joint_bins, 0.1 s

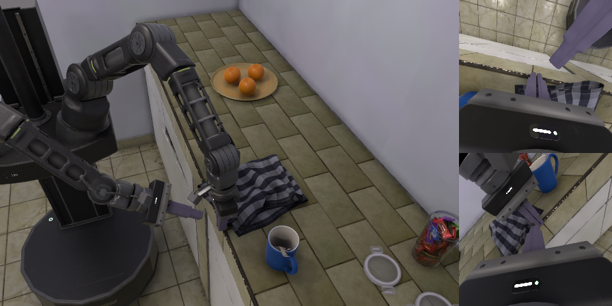R joints -39 69 2 80 -73 -19 64, 502 396 58, 22 84 -50, 82 -44 -36, 0. L joints 31 35 5 82 -26 56 -103, 527 458 14, 0 0 -100, -100 0 0, 2. Torso joints 568. Camera 1091 252 879, -67 26 -70, 35 94 2

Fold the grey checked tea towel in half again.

128 128 128 128 128 128 128 0 128 124 127 134 130 118 136 1 128
